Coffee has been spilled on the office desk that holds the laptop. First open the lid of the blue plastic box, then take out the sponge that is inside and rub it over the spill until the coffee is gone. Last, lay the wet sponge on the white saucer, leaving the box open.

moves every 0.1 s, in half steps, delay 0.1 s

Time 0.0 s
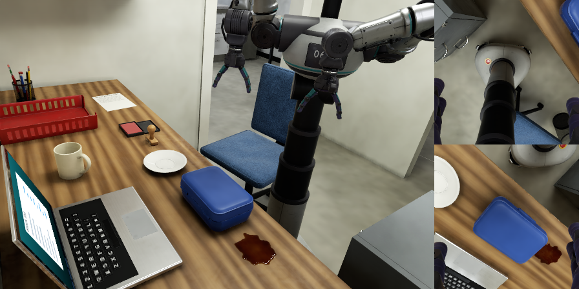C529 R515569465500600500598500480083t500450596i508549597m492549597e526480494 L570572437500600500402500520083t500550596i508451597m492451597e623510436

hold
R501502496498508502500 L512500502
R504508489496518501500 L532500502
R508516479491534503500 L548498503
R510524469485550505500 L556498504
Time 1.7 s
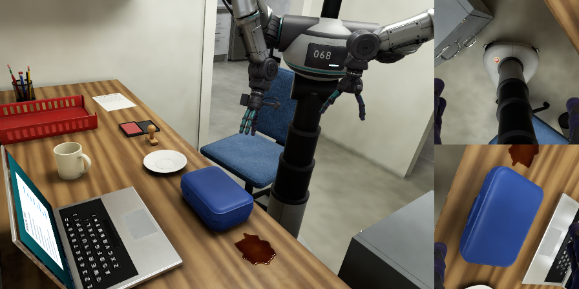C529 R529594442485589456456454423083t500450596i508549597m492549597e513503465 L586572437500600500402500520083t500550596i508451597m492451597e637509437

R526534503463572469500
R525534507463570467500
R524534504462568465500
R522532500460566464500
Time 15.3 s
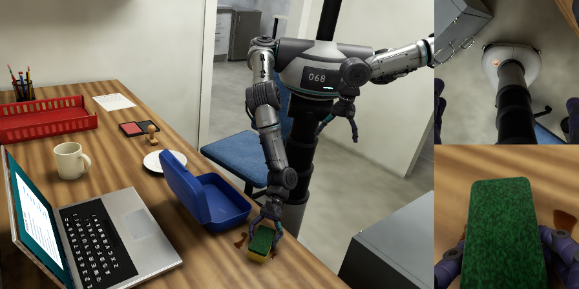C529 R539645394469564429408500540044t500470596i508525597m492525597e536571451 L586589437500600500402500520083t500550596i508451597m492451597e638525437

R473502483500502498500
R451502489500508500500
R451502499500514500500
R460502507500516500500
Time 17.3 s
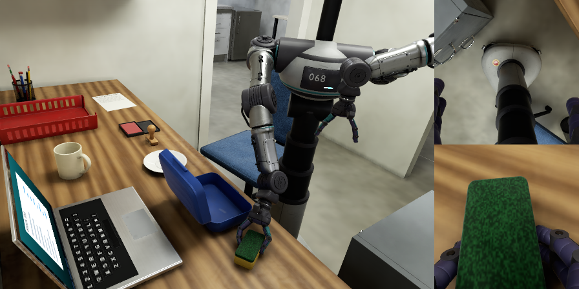C529 R529645390466564432411501545044t500468596i508524597m492524597e534574452 L586589437500600500402500520083t500550596i508451597m492451597e638525437

R484500522500514500500
R508498526500508500500
R513478519
R509452508
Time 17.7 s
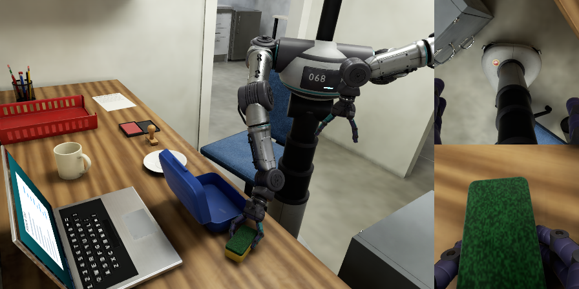C529 R526645395460564435415501553044t500468596i508524597m492524597e531572451 L586589437500600500402500520083t500550596i508451597m492451597e638525437

R505426505500498500500
R502412513500496500500
R493422537500494500500
R485440562500492500500
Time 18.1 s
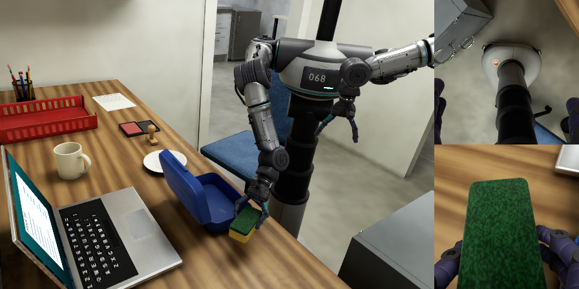C529 R527629397462564434414501551044t500469596i508524597m492524597e527556449 L586589437500600500402500520083t500550596i508451597m492451597e638525437

R478458579500492500500
R477474583500492500500
R482486568500494500500
R487492549500496500500
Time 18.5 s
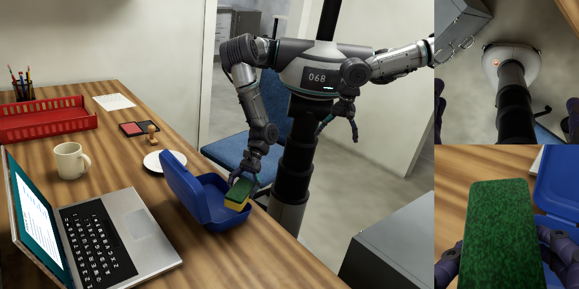C529 R523621414466564431411501545044t500469596i508524597m492524597e517543453 L586589437500600500402500520083t500550596i508451597m492451597e638525437

R493496525
hold
hold
hold
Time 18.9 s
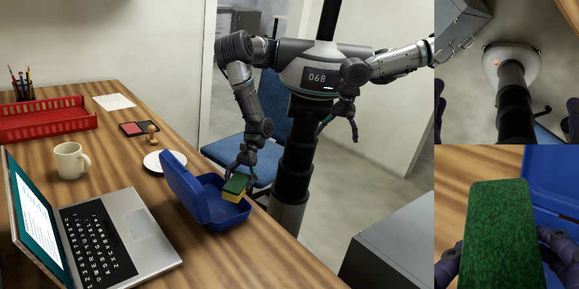C529 R521620418466564431410501544044t500469596i508524597m492524597e513542455 L586589437500600500402500520083t500550596i508451597m492451597e638525437

hold
R484500520500504500500
R466502541500508500500
R451504558500514500500
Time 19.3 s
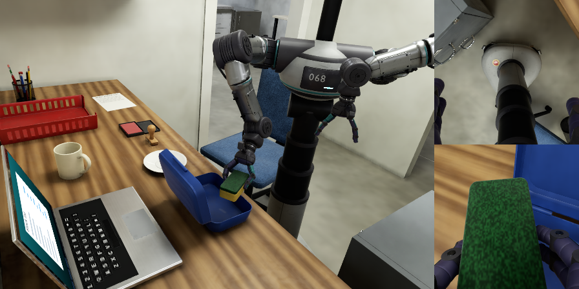C529 R519620421465564432411501546044t500469596i508524597m492524597e512542456 L586589437500600500402500520083t500550596i508451597m492451597e638525437

R439506570500518500500e461504524
R434506576500520500500
R436506576500520500500
R435508578502520500500
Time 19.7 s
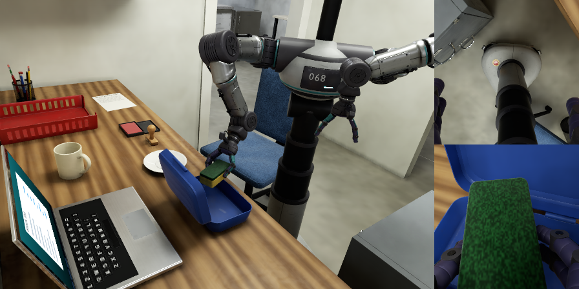C529 R506621437456564437418501558044t500469596i508524597m492524597e504543461 L586589437500600500402500520083t500550596i508451597m492451597e638525437

R435508578502520500500
R433508578500520500500
R433510578500520500500
R436510576500520500500
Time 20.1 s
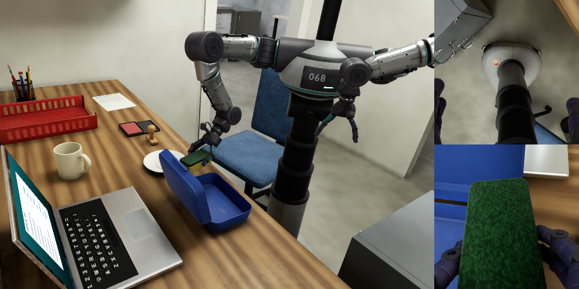C529 R491623454447564445428501569044t500469596i508524597m492524597e493544471 L586589437500600500402500520083t500550596i508451597m492451597e638525437

R436510576500520502500e470506545
R436512576500520502500e474506542
R436514576500520500500e478508541
R438522572500518500500e480518541
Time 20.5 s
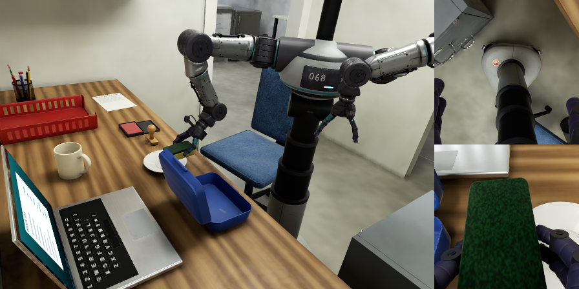C529 R477626471439564453439501579044t500469596i508524597m492524597e486546481 L586589437500600500402500520083t500550596i508451597m492451597e638525437

R444532565500516500500e480524543
R462536544500512500500
R482534523
R492520509502502500500
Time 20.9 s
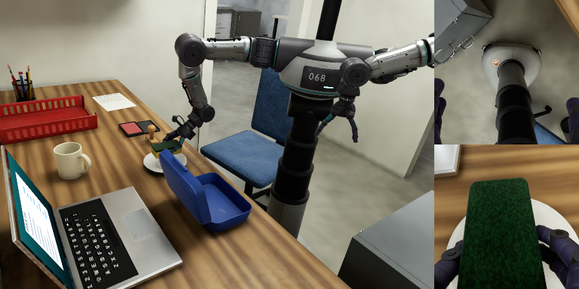C529 R467633483435564459448501585044t500469596i508524597m492524597e482551490 L586589437500600500402500520083t500550596i508451597m492451597e638525437

hold
hold
hold
hold
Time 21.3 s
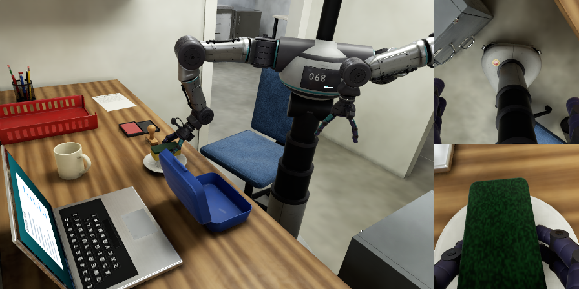C529 R466635483435564460448500586044t500469596i508524597m492524597e482553491 L586589437500600500402500520083t500550596i508451597m492451597e638525437

hold
R502500500
hold
hold
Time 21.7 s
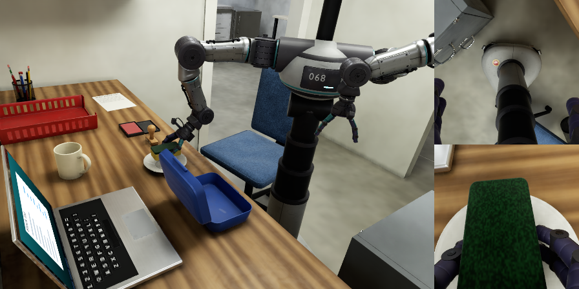C529 R466635483435564460448500585044t500469596i508524597m492524597e482554491 L586589437500600500402500520083t500550596i508451597m492451597e638525437

hold
R500516500
R500532500
R500532500
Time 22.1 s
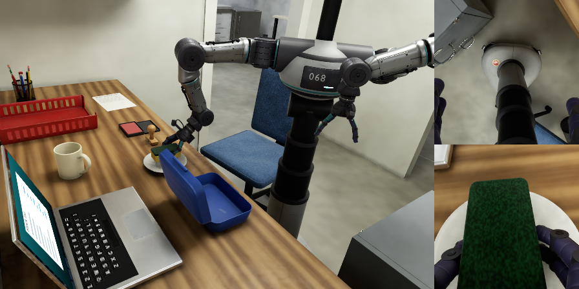C529 R466637483435564460448500585044t500469596i508524597m492524597e482555492 L586589437500600500402500520083t500550596i508451597m492451597e638525437

R500522500
R500512500
R500506500
hold
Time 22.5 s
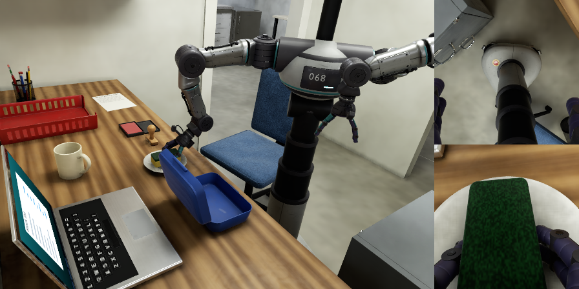C529 R466642483435564460448500585044t500469596i508524597m492524597e482560492 L586589437500600500402500520083t500550596i508451597m492451597e638525437

hold
hold
Rt500503500i500498500m500498500
Rt500501500i500499500m500499500
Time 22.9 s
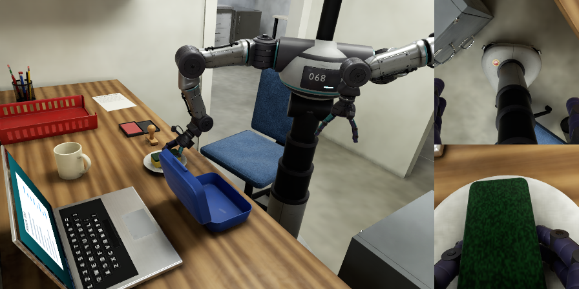C529 R466642483435564460448500585044t500469596i508524597m492524597e482560492 L586589437500600500402500520083t500550596i508451597m492451597e638525437

Rt500499500i500501500m500501500
Rt500499500
Rt500499500i500501500m500501500
Rt500499500i500502500m500502500
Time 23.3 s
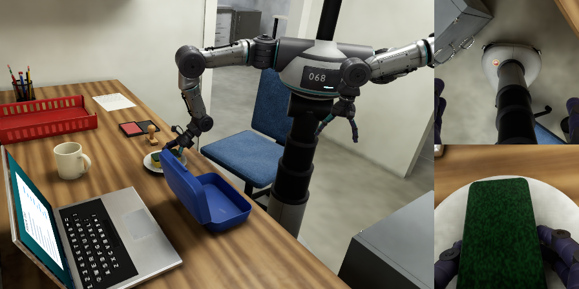C529 R466642483435564460448500585047t500467596i508526597m492526597e482560492 L586589437500600500402500520083t500550596i508451597m492451597e638525437

Rt500495500i500505500m500505500
Rt500491500i500511500m500510500
Rt500490500i500513500m500513500
Rt500491500i500513499m500513500
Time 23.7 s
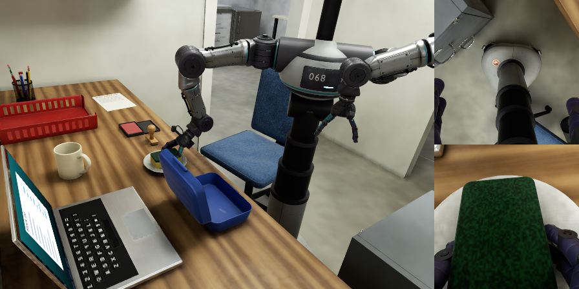C529 R466642483435564460448500585061t500460596i508533598m492533597e482560492 L586589437500600500402500520083t500550596i508451597m492451597e638525437

Rt500495500i500508499
Rt500499499
Rt500501500
hold
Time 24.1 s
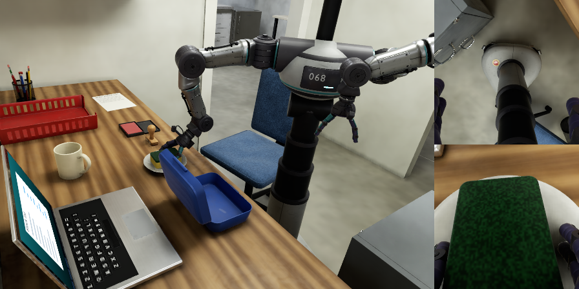C529 R466642483435564460448500585077t500455596i508543597m492543597e482560492 L586589437500600500402500520083t500550596i508451597m492451597e638525437

R500484500t500501500
R502458500
R506432501e498436498 Le498500500
R513412506e508416479
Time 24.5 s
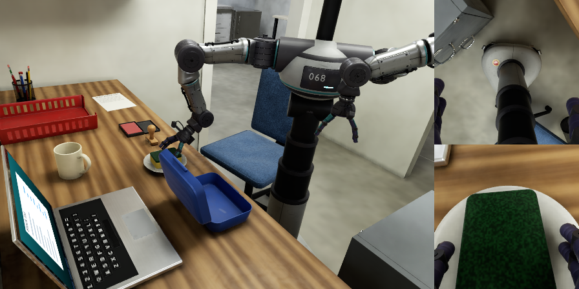C529 R467636483435565460448500585076t500456596i508543597m492543597e482556493 L586589437500600500402500520083t500550596i508451597m492451597e638525437

R515412509e517422471
R510430510e519440475
R507458507
R504482503
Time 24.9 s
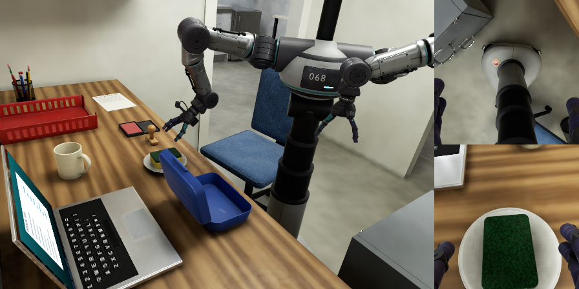C529 R469619485435564460448500585076t500456596i508543597m492543597e485540488 L586589437500600500402500520083t500550596i508451597m492451597e638525437

hold
hold
hold
hold
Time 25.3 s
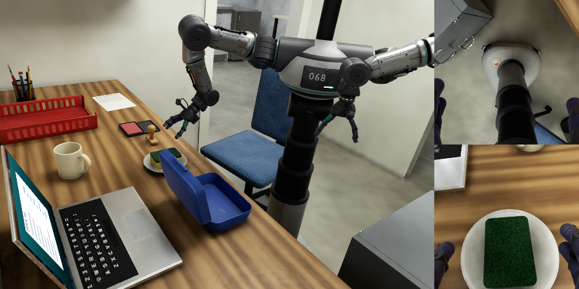C529 R470618485435564460448500586076t500456596i508543597m492543597e485538487 L586589437500600500402500520083t500550596i508451597m492451597e638525437

hold
hold
hold
hold
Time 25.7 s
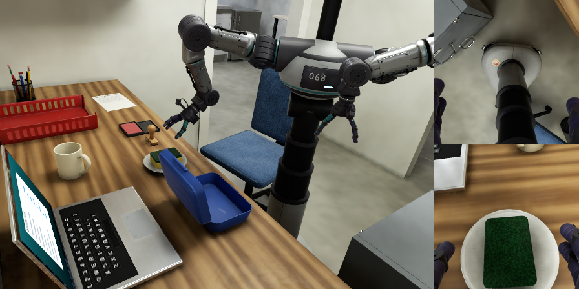C529 R470618485435564460448500585076t500456596i508543597m492543597e485538487 L586589437500600500402500520083t500550596i508451597m492451597e638525437

hold
hold
hold
hold
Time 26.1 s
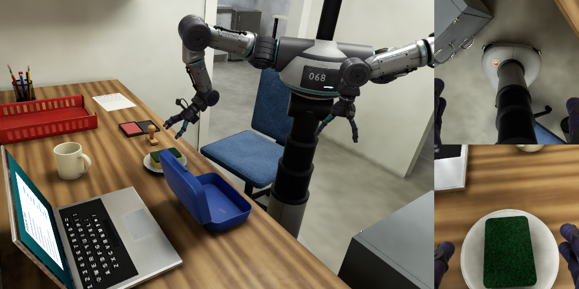C529 R470618485435564460448500585076t500456596i508543597m492543597e485538487 L586589437500600500402500520083t500550596i508451597m492451597e638525437

hold
hold
hold
